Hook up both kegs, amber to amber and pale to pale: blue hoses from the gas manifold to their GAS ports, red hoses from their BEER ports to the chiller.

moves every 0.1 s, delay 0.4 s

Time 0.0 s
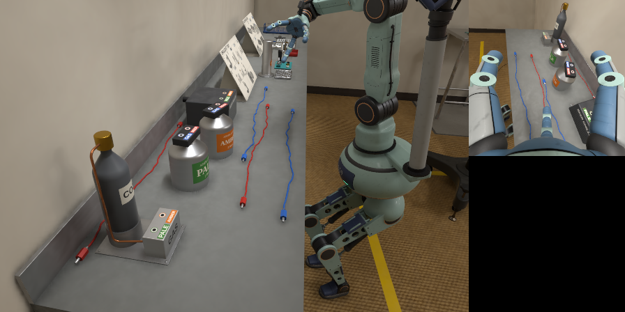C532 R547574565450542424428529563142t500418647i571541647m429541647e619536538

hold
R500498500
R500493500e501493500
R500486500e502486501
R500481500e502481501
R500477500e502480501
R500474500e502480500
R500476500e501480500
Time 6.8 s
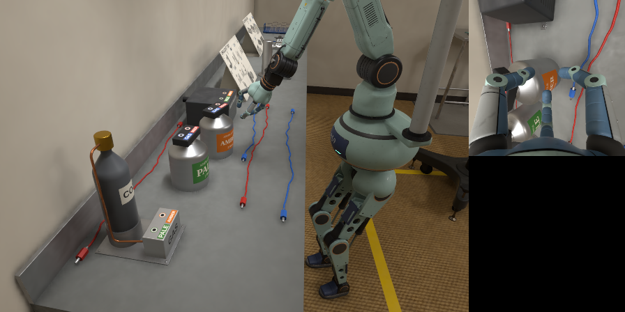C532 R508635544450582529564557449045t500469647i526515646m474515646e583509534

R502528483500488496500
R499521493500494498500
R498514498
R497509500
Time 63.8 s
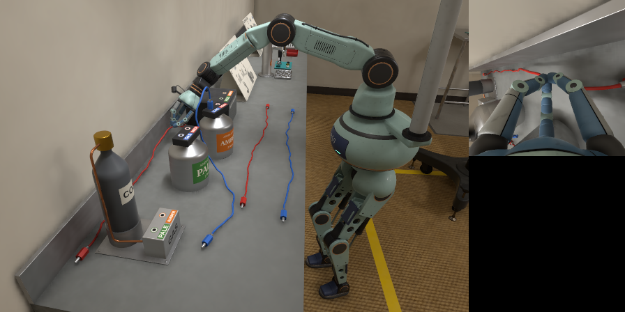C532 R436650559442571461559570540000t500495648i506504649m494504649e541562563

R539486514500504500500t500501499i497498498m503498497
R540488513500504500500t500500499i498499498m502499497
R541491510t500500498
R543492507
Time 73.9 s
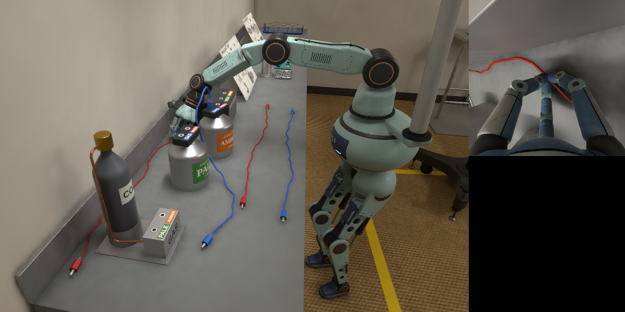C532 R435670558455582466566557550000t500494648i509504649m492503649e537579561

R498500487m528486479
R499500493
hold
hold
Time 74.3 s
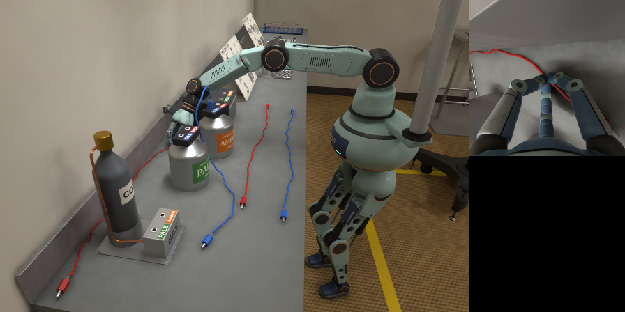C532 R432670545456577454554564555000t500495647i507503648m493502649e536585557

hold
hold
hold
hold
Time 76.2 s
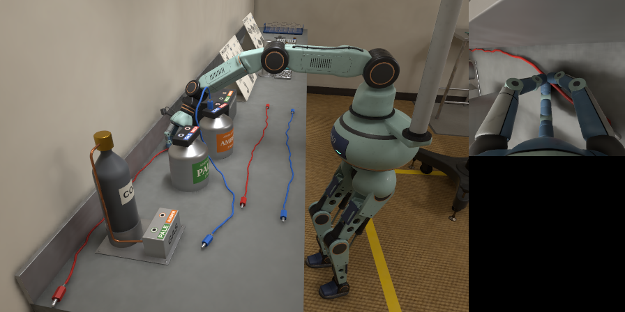C532 R431670542456576453553565555003t500491645i509504646m491503646e536585557

Rm501500500
hold
R502499502500499500500
R505498505
R509498509501496499500
R512499513502492499500
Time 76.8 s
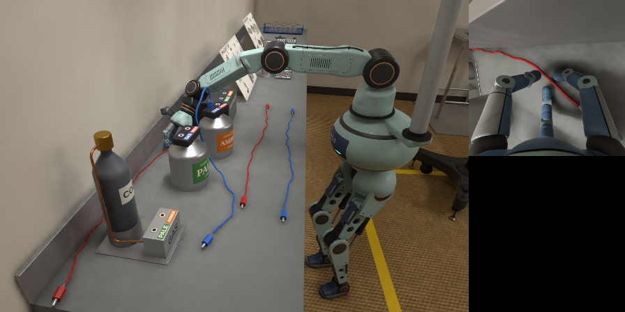C532 R431670542456576453553565555024t500480647i517510646m482510646e536585557

R513499514502491499500
R512499513502493498500
R510500510501495499500
R507500507
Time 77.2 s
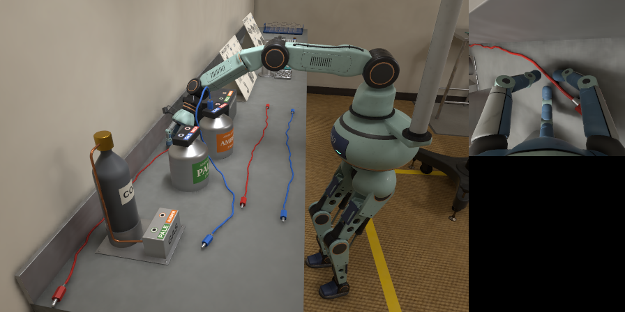C532 R435669546459577451550563559024t500480647i517510646m483510646e536583559

R504500505
hold
hold
hold
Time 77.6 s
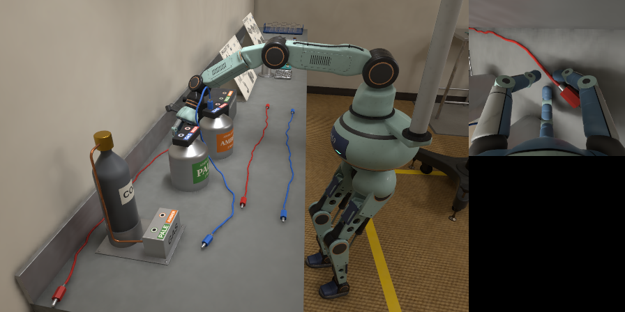C532 R439669550464578450545562564024t500480647i517510646m483510646e537582562

R501501502
R501501504
R501501506
R501502506
R501502506
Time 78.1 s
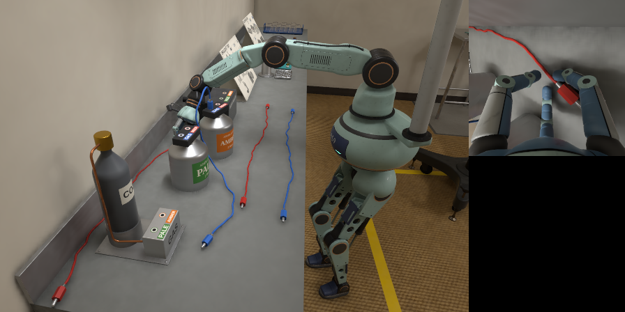C532 R440669551464579450546562564024t500480647i517510646m483510646e537581562

R501501505t500505500i496498500m503498500
R501501503
R501501502t500505500
R501501502t500505500i496498500m499501500
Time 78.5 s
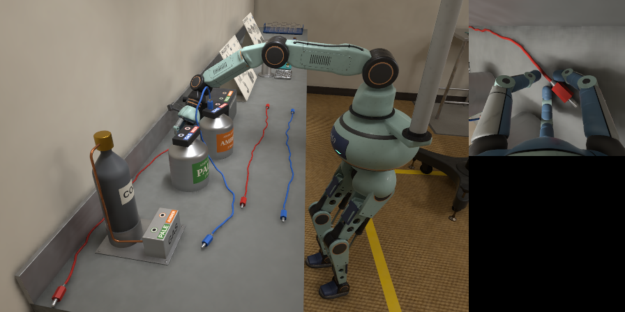C532 R440670553464579450546562564024t500480647i517510646m483510646e537582564

Rt500505500i496498500
Rt500505500i496498500
Rt500505500i495498500
Rt500505500i495498500
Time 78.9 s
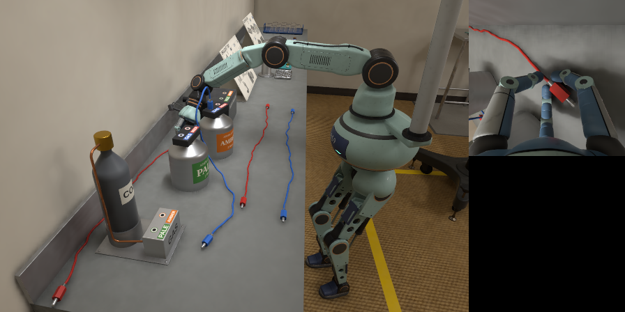C532 R441670555464579450546562564016t500485647i514508646m485508646e537582564

Rt500505500i495498500
R501498500t500505500i495497500
R501495500t500506500i494497500
R501491500t500506499i494496499
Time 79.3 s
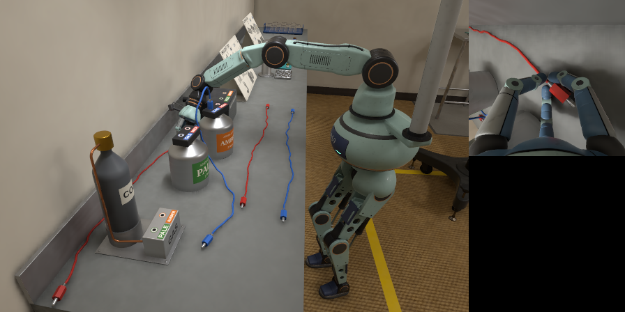C532 R441670555464579450546562564010t500492647i510506647m484509646e537582565

R502488500i492495498
R502484500t500506497i492494495m504498499
R503482499t500511493i485490490m510494495
R502482499t500504497i492494495m504497499
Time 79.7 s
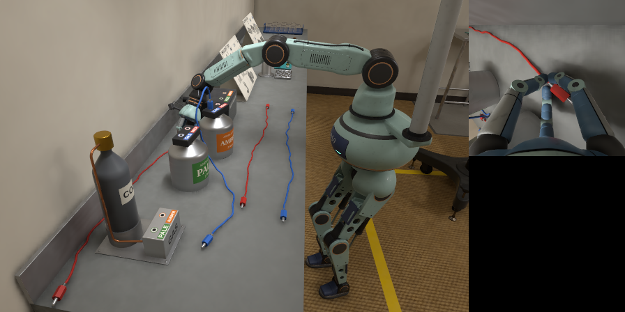C532 R441669555464579450546562564006t500495648i508505649m483510646e537581565

R502485499t500502497i493494495
R502490500i494494495
R500492500
R500496500t500503498i494495496
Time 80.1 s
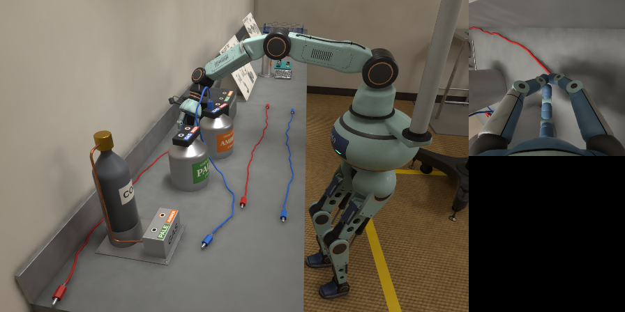C532 R442662555464578450546562564000t500497647i505506649m488507644e538574564

hold
Ri494496497
Rt500502498
Ri495496497m500501500
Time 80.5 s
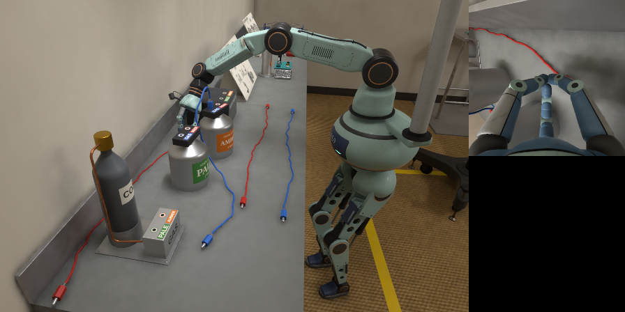C532 R443658555464579450546562564002t500495647i506506648m488507645e539570564

Rt500491503i505502502m492505504
Rt500466509i522512507m473516508
Rt500446506i547527505m461523506
Rt500439499i558534498m453527500
Rt500459495i546526493m468518496
Rt500473493i528515492m476514494
hold
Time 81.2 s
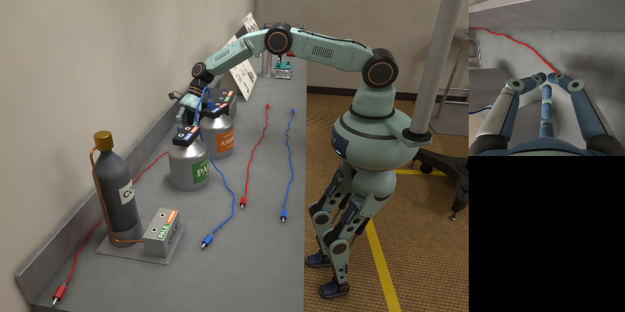C532 R443657555464579450546562564018t500485650i511508650m480512649e539570564

Rt500492497
hold
Rt500504500i496497500m504498500
Rt500513500i490493500m510494500
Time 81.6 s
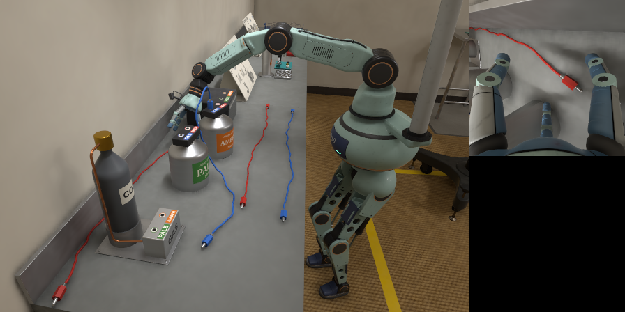C532 R443657555464579450546562564135t500425649i566540649m436537649e539570564

R500500499500500499500
R500500499501500499500t500510499i492495499m508495499
R500500500501499500500t500506499i492496499m508495499
R500500500501499500500t500506499i491495499m509495499
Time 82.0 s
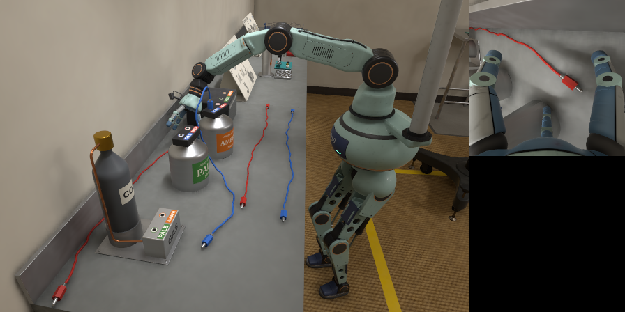C532 R443657555464579450546562564142t500418647i570541647m430541647e539570564

Rt500506500i491495500m510494500
R500501500501499500500t500506500i490494500m511494500
R500501500502499500500t500507500i489494500m511494500
R500500500502499499500t500508500i490494500m510494500
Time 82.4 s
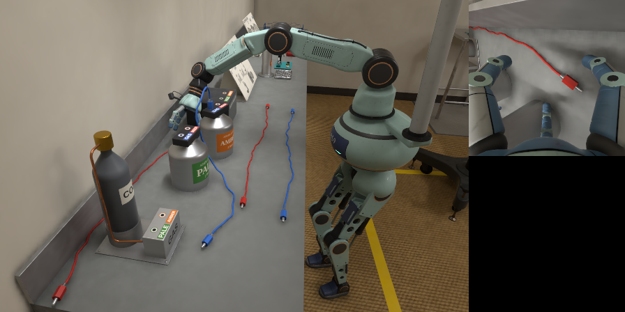C532 R443657554465579450546561565119t500432647i558533647m442534647e539570564

R500500501502499499500t500508501i490494498m510494497
R500501501502498500500t500508501i490494494m510494493
R501502500503497500500t500508500i490494490m510494489
R501501500504497499500t500508500i489494488m511494489
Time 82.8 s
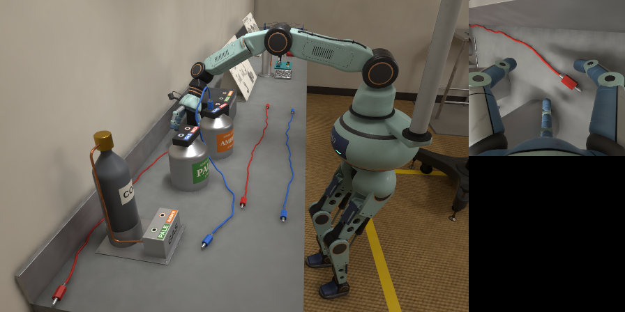C532 R443658555466580451545560567095t500440646i547527647m454527647e539570563

R500501501505497498500t500511494i491495491m504498494
R500502501505497499500t500512490i496498495m504498496
R501502500506496499500t500512488i498499499m503498499
R501501500507496499500t500511491i499500500m499500500
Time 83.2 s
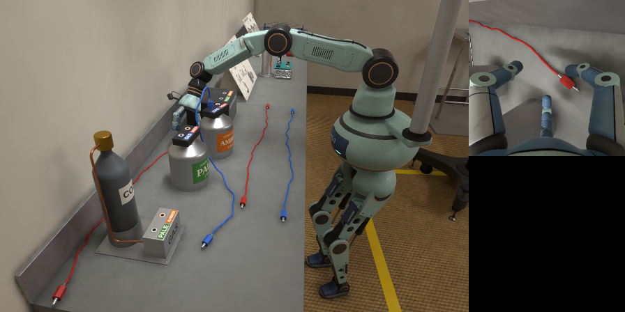C532 R443658555468582453543557570069t500450647i534519641m467519640e539570563

R500502501507495498500t500506499i495497498m503498498
R500503501507495498500t500496503i499500500m501499499
R501503501508495498500t500499499
R502503501508495498500t500502496
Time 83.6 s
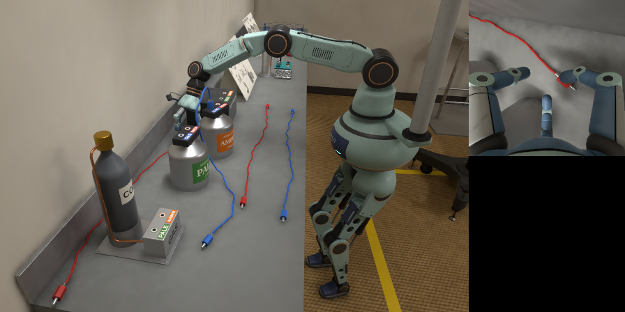C532 R444659555471586458541550576049t500464638i526515633m473516633e538571561

R501503501508494498500t500502497i499499499m502499499
R501503501509494498500t500505498i493495496m508496497
R501503501510494498500t500500499i498499499m502499500
R501503501510494498500t500505497i494497497m506497497
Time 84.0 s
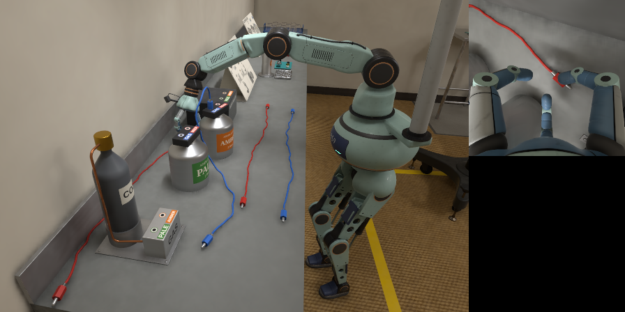C532 R444660556477591466536540584044t500466637i524514632m475514632e537573559

R501504501510493498500t500500499i505503502m496503502
R501504501510493498500t500500501
R501504501510493497500
R502504501510494497500t500499501m497501501
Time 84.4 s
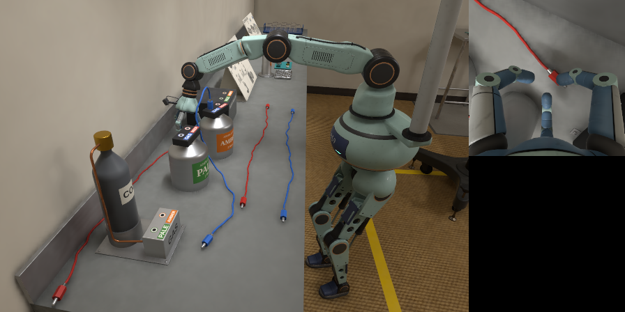C532 R445662557482596477529528592035t500471633i521512630m479512631e537575556

R501503501509494498500
R501502500507495499500
R501502500506496499500
R501502501505497499500
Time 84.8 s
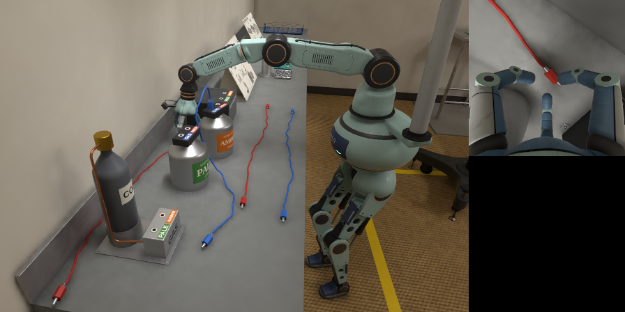C532 R445663558487599490520513597040t500471633i524514632m476514632e536578552

R500502501503498499500
R500501500502499499500
R500500500502499500500
R500500499501499500500
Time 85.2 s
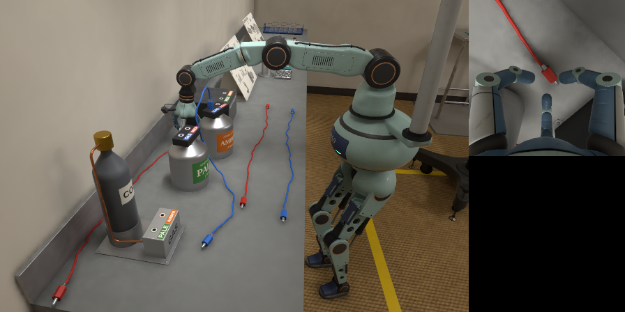C532 R446664559490599500513501599042t500471633i525515632m475514632e535580549

hold
R500501500
hold
hold
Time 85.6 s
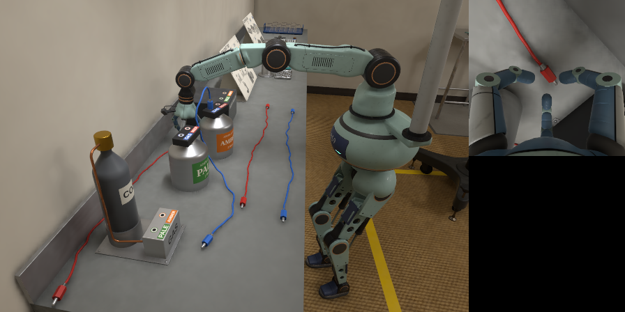C532 R446665559491599504510497599042t500471633i525515632m475514632e535581548

hold
R501506502501497500500
R501513503501494500500
R501516503500494499500
R500515502500495500500
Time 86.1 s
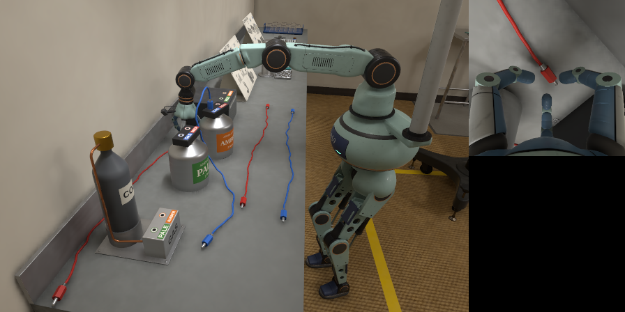C532 R446665559491600504510497599042t500471633i525515632m475514632e535581548

R500511501500497500500
R501508500
R500504500
hold
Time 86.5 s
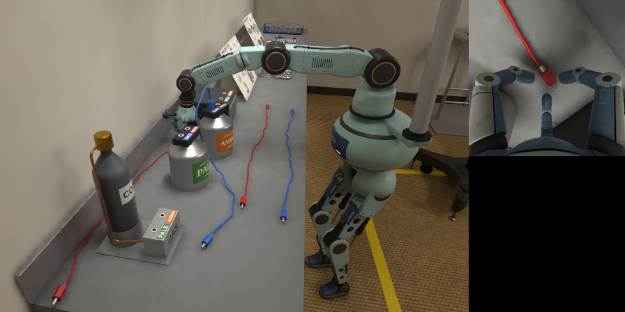C532 R446670560491600504503496600042t500471633i525515632m475514632e535584549

hold
hold
R500502500
R500504499
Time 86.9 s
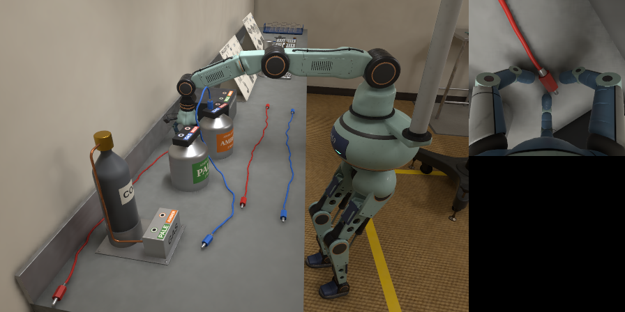C532 R446673560491600504501496600042t500471633i525515632m475514632e534587549

R500505499
R500505499
R500505500
R500499500
R500499500
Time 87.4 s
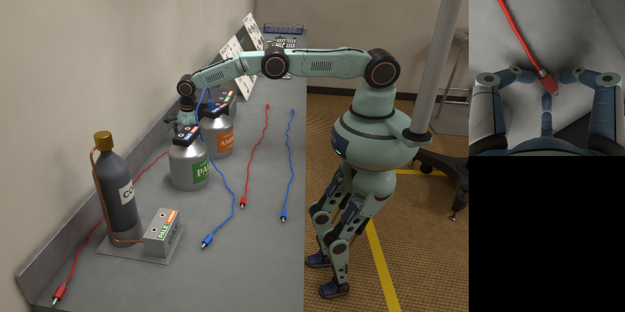C532 R446674560491600504501496600042t500471633i525515632m475514632e534588549

hold
hold
hold
hold
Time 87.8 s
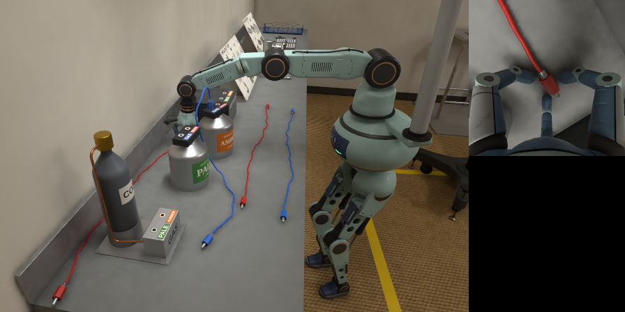C532 R446675560491600504501496600042t500471632i525515632m475514632e534589549

Rt500506500i496498500m504498500
hold
Rt500506500i496498500
Rt500503500i496498500m504498500
Rt500502500i496498500m504498500
Rt500502500i496498500m504498500
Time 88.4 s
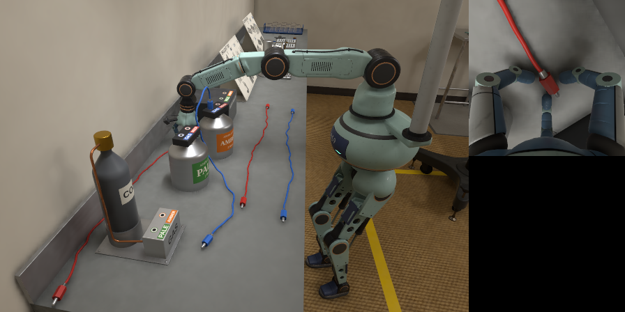C532 R446674560491600504501496600038t500474633i524514632m476514632e534588549

Rt500503500i496497500m504498500
Rt500498500i501500500m504498500
Rt500501498i497498498m503498498
Rt500504496i493495495m506496495
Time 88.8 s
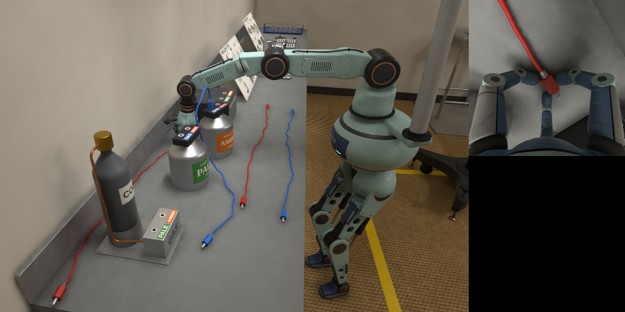C532 R446675560491600504501496600030t500478633i520512632m480512632e534588549

Rt500506497i491495495m506496495
Rt500503499i494497497m504498498
Rt500502500m504499499
Ri495498497m504500499
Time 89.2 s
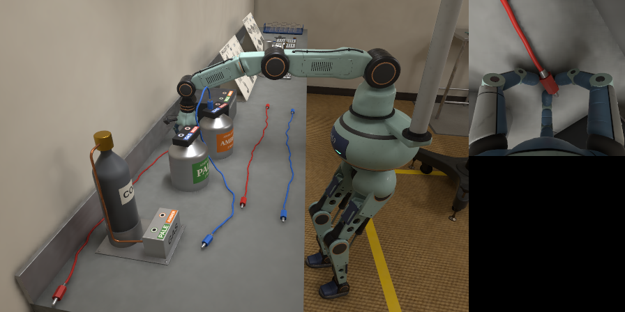C532 R446674560491600504501496600027t500477633i520511633m483510633e534588549

R500501500t500504499i493496497m506499499
hold
Ri492496497
Ri492496496
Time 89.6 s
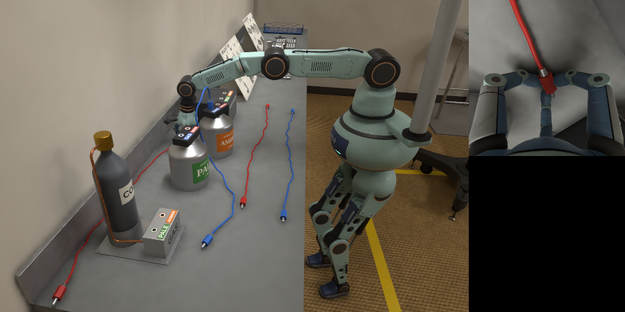C532 R446675560491600504501496600020t500481631i517509631m485507630e534588549

hold
Rt500504498i491496495m506499497
R500500500t500505497i490495494m507499496
R500498499i489494493m508498496
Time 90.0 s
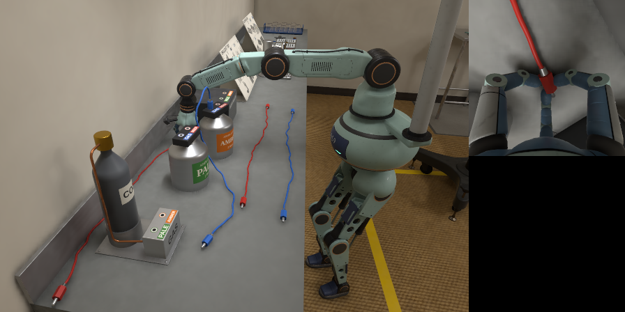C532 R446675560491600504501496600019t500482631i517509632m486507631e534588549

R501496499t500505497
R502493500i488494493
R502491500m507499497
R503489500
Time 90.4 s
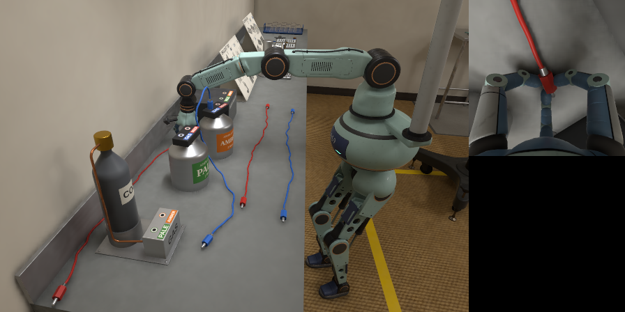C532 R446674560491600504501496600018t500483631i517509632m486507630e534588549

R504488499
R504487499m508500497
R503487499
R503489500
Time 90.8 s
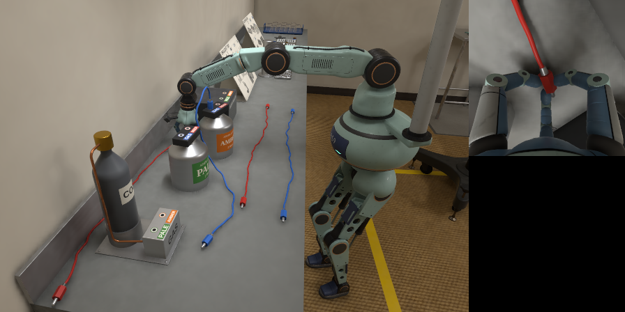C532 R447671560491600504501496600018t500483631i517509632m487506630e535582549

R502492500499500500500
R501494500
R501496500
hold
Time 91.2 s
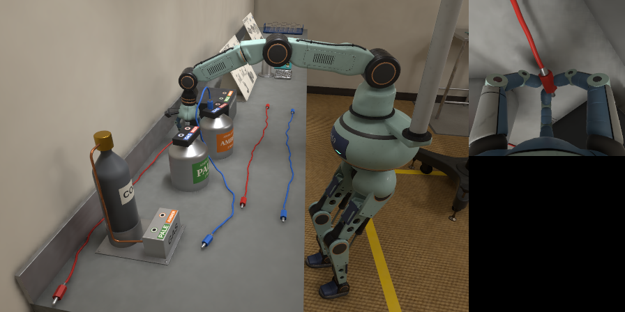C532 R449666559491600504501496600018t500483631i517509632m487506631e535576548

hold
hold
R503495502500502501500
R506488505501503501500
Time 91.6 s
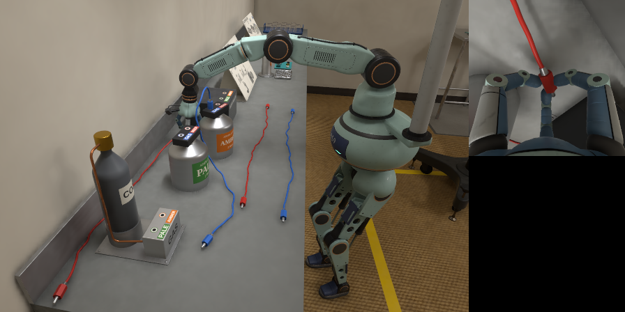C532 R449664559491600503501497600018t500483631i517509632m487506631e536573549

R509479509501505501500
R513474512501506502500
R519467516501508502500i487495492m508501497
R526462519501510502500
R534464519501511502500
